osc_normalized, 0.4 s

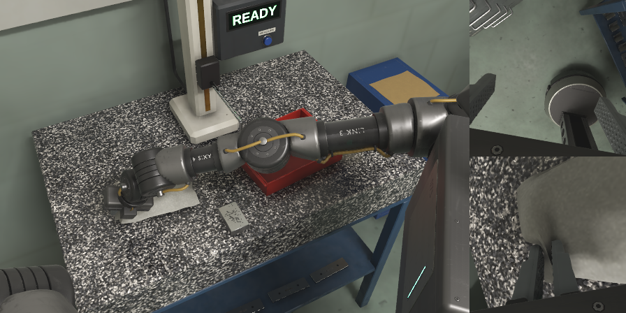R 792 -94 23, 54 -11 -84, -74 -53 -40, 11. L 564 386 267, 0 0 -100, 0 -100 0, 110. Camera 273 468 940, 23 -65 -72, -95 -32 -1

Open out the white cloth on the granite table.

[0.024, 0.017, 0.021, -0.006, 0.005, -0.001, 0.54, 0.000, 0.000, 0.000, 0.000, 0.000, 0.000, -1.00]
